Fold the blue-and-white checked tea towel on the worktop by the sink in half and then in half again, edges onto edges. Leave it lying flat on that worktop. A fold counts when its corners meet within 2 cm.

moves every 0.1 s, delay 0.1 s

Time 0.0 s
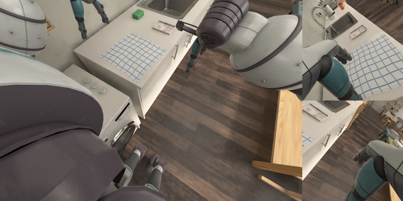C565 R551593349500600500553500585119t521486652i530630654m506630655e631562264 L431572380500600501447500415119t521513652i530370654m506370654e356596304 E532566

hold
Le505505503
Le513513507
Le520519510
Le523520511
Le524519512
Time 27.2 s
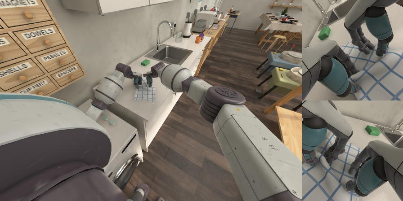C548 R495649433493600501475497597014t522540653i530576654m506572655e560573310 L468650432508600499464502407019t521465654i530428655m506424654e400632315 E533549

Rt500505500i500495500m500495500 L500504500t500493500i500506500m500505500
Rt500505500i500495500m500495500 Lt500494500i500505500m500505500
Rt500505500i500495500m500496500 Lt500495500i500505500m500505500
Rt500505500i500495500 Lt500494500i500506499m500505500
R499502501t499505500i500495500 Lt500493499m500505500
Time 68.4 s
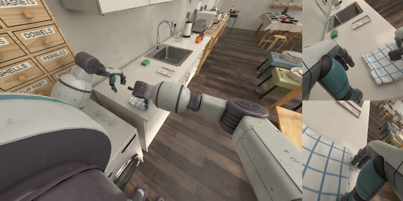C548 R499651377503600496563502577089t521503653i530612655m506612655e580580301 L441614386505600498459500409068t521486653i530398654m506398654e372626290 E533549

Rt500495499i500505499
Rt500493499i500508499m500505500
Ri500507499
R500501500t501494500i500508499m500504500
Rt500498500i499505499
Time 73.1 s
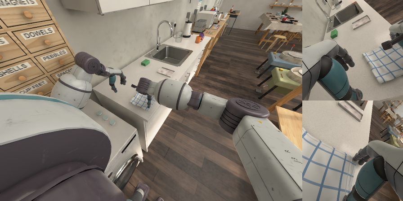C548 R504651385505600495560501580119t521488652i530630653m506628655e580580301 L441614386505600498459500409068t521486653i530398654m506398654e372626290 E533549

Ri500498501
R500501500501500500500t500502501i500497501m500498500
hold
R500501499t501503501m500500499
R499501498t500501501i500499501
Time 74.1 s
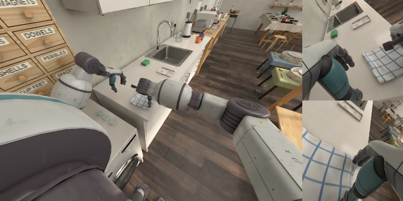C548 R504651384505600495560501580094t520503656i530614657m506620655e580580301 L441614386505600498459500409068t521486653i530398654m506398654e372626291 E533549

R499504499i500488500m500493500
Rt502511498i500495499
R500505499t502503498i500499499m500497500
R500505499t502495498i500503498m500499499
Rt502508497i500488497m500483499
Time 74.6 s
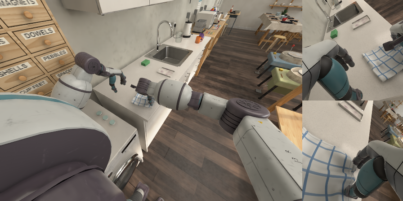C548 R503650383505600495560501580062t520524655i530601656m506611655e580580301 L441614386505600498459500409068t521486653i530398654m506398654e372626290 E533549

Rt501504498i500490498m500485499
R500503500t501501499i500494499m500489500
Rt501500500i500498500m500495500
Rt501499500i500499500
R501503501499500500500t501498500i500499500
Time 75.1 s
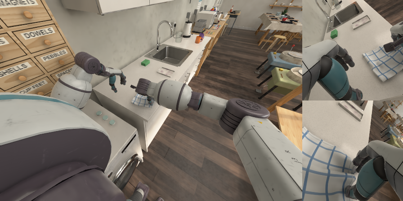C548 R503651383505600495560501580047t521526653i530592654m506595654e580580301 L441614386505600498459500409068t521486653i530398654m506398654e372626290 E533549

R501503501498500501500t501499500i500499500m500498500
R500503501498500501500t500495501i500504501m500503501
Rt500484502i500516502m500514501
R500504500t500474501i500527501m500523501
R501504501500500499500t501475499i501528500m500522499
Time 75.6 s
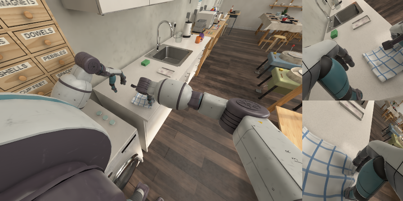C548 R503651383504600493560503580062t521516654i529594655m506602655e580580302 L441614386505600498459500409068t521486653i530398654m506398654e372626291 E533549

Ri501527498
R502505502500500500500i501519497
R502503502t500498500i501512497
hold
Ri500499500m500503501
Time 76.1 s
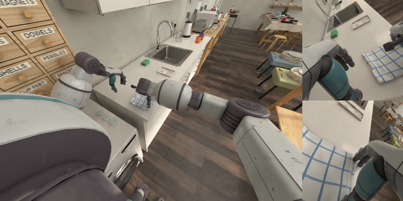C548 R503651383505600494559502580108t521495653i530628653m506618654e580580301 L441614386505600498459500409068t521486653i530398654m506398654e371626290 E533549

R501502501500500500500i499493502
Ri499492502
Rm499503500
R501502501500500500500i500497501
hold
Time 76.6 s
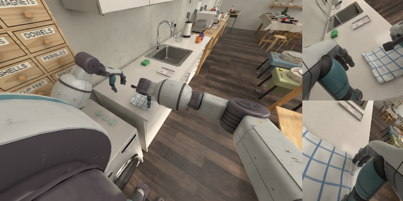C548 R504651384505600494559502580106t521495653i530622654m506620654e580580301 L441614386505600498459500409068t521486653i530398654m506398654e372626290 E533549

Rt500501500i500498500m500502500
R501502501500500499500m500499500
hold
Rt500502500
hold
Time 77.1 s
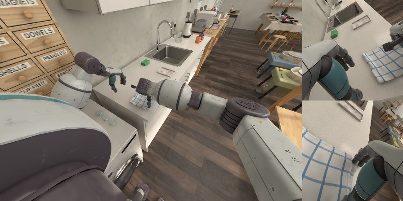C548 R504651384506600495559501580106t521495653i530620654m505621654e580580302 L441614386505600498459500409068t521486653i530398654m506398654e372626290 E533549

R501502501501500500500i501500501
Rt501502501
R500502500
Rt501503501
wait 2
R500502500499500501500 L504503505500501501500
R501501501498500501500i500499499 L509506511501503501500
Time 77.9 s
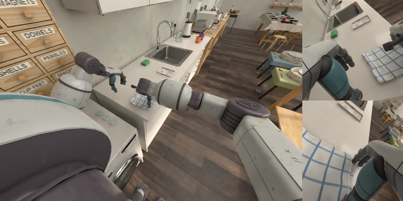C548 R504651384505600495559501580105t521496653i530620655m505621654e580580302 L441614386505600498459500409068t521486653i530398654m506398654e372626290 E533549

R502500502496500502500 L516511519501506502500
R502498502494498503500i499499500 L521516524502508503500
R504498500494493503500t500500499 L523520527502508503500
R506499499495487501500t500499499m501500500 L523523527502508502500
R508500497496484499500t500498500 L523525526500507501500
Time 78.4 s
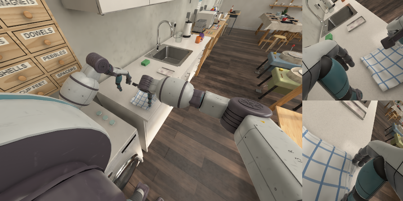C548 R505650384502599489556508582103t522497654i529620654m505621654e582579301 L449620395500600499450500413068t521486653i530398654m506398654e373623298 E533549

R507500497497484499500e514502493 L523527526499507501500
R505501499498489499500e510511491 L521529526498506501500
R503501500499494500500e504515493 L520530524498505501500
R501501500 L516527519498504501500
Ri501500500 L512522515498503501500
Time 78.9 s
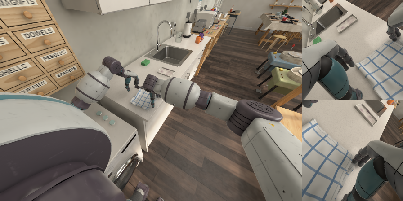C548 R508650383507599486537510592105t522495654i529620655m506621654e587580298 L460634408497600496441495420068t521486653i530398654m506398654e379622309 E533549

L507513509499502501500
Ri501500500
L501501500
Ri501501500
hold
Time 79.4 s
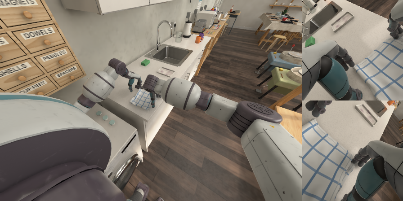C548 R508650383507599486537510592105t522495654i530620655m506621654e587581298 L463640412495600494438493422068t521486653i530398654m506398654e383622313 E533549

L500506501
L500514502
L500519502
L500519501
L500513501
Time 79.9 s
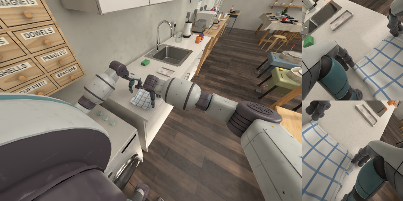C548 R508650383507599486537510592105t522495654i530621655m506621654e587581298 L463644413495600494438493422068t521486653i530398654m506398654e383623312 E533549

hold
L500501500
hold
hold
L500501500
L500503501
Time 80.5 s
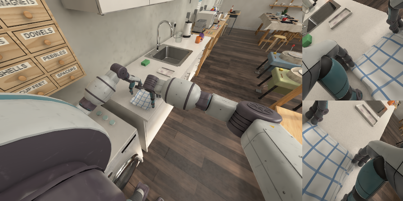C548 R508650383507599486537510592105t522495654i530621655m506621654e587581298 L464648413496600494438493422068t521486653i530398654m506398654e383625311 E533549

L500504501
L500504500
L500504500
R500500500500500500500i501499500 L500500500
hold
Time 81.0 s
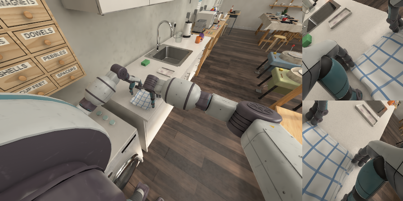C548 R508650383507599486537510592105t522495654i530621655m506621654e587581298 L464649413496600495438493422067t521486653i530398654m506398654e383625310 E533549

hold
R500500501
hold
Ri499500500 Li499500500
hold
L500501500
R500501500 L500502500
L498502501
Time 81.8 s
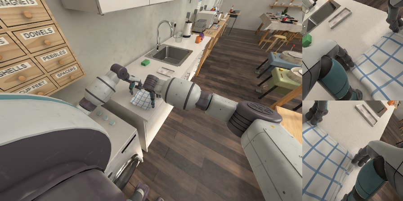C548 R508649383507599486537510592105t522495654i530620655m506621654e587581298 L464649413496600494438493422068t521486653i529398654m506398654e383625310 E533549

L496502503i500499501
L494502504i501499501
L493502505
Ri500501500 L493502505
L493502505
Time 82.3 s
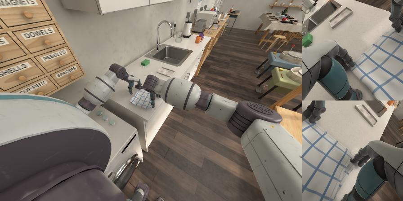C548 R508650383507599486537510592105t522495654i530620655m506621654e587581298 L461649415496600495438493422068t521486653i530397655m506398654e383624310 E533549

L493502504i500500499
L493502504i499500499
L493502505
L493502505i499500500
L495502504
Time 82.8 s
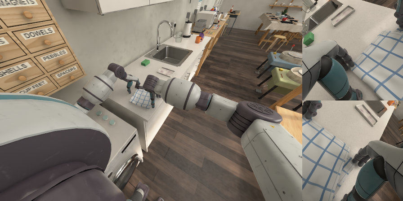C548 R508650383507599486537510592105t522495654i530621655m506621654e587581298 L458649417496600495438493422068t521486653i530397654m506398654e382623311 E533549

hold
Ri500499500
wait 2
L500502503
R500501500 L501502507
L502502510
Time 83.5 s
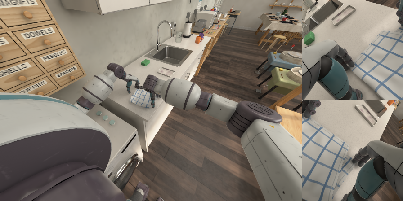C548 R508650383507599486537510592105t522495654i530620654m506621654e587581298 L458649418496600495438493422068t521486653i530398654m506398654e382623311 E533549

L502502511
Ri501499500 L502502511
L502502511i500499501
L502502511
L503502511
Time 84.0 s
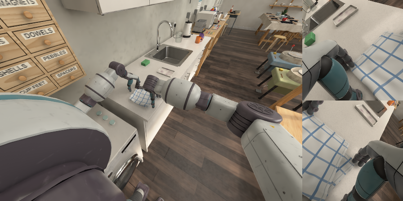C548 R508650383507599487537510592105t522495654i530620654m506621654e587581298 L459649423496600495438493422067t521486653i529399655m506398654e384622315 E533549

L503502511i501498500
L503502511
Ri500500501 L502502512i501497500
L502502512i500497500
L503502511
